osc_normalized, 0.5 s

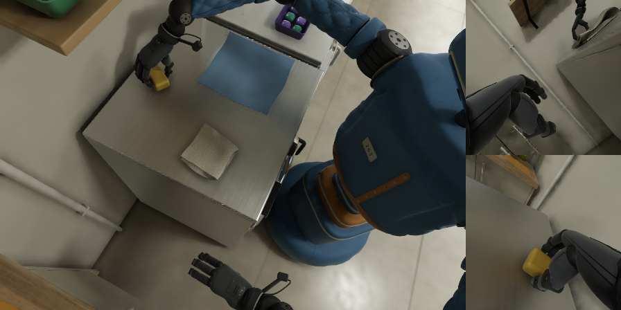R 670 -490 878, 5 1 -100, 97 25 5, 45, tips 16 15 123, 26 76 125, 6 76 125, -15 76 121. L 678 94 810, 40 -42 -82, -52 64 -57, 52, tips 17 -12 124, 27 -81 124, 6 -81 124, -16 -81 121. Camera 694 107 1618, -21 -34 -92, -94 32 9

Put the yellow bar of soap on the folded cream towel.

[-0.132, 0.457, 0.280, 0.001, -0.007, 0.236, 0.37, 0.000, 0.000, 0.000, 0.000, 0.000, 0.000, 0.000, 0.000, 0.000, 0.000, 0.000, 0.000, -0.002, 0.002, 0.001, 0.000, 0.000, 0.000, -0.08, 0.000, 0.000, 0.000, 0.000, 0.000, 0.000, 0.000, 0.000, 0.000, 0.000, 0.000, 0.000]
